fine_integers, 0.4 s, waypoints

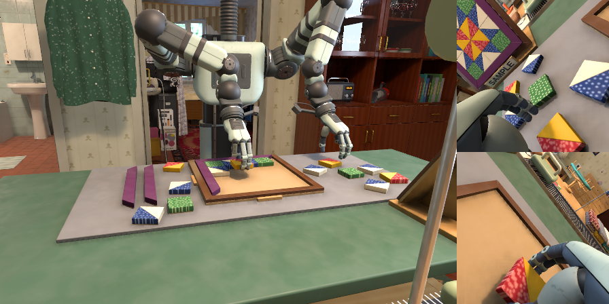R 489 -24 51, 0 1 -100, 99 11 0, 45, tips 14 11 104, 20 68 105, 6 68 105, -9 36 47. L 419 271 51, 0 -1 -100, -90 -43 0, 59, tips 12 -4 104, 20 -75 105, 5 -75 105, -8 -34 55. Base. Camera 1229 -171 297, -95 14 -28, 14 99 1
48856,-2447,5139,-20931,-23330,-47,4484,1376,1053,10438,2023,6793,10525,578,6801,10505,-864,3646,4676,41908,27050,5122,26494,-16788,27,5889,1238,-354,10446,1964,-7473,10533,493,-7533,10514,-805,-3366,5512,0,0,0

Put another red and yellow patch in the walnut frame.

48858,-2612,5098,-20923,-23336,-52,3040,1494,2858,10137,1964,5830,10436,540,5846,10312,-862,3650,4668,41923,26881,5181,26493,-16788,29,5912,1244,-363,10448,1963,-7532,10546,497,-7515,10512,-806,-3365,5522,-1,-4,-1
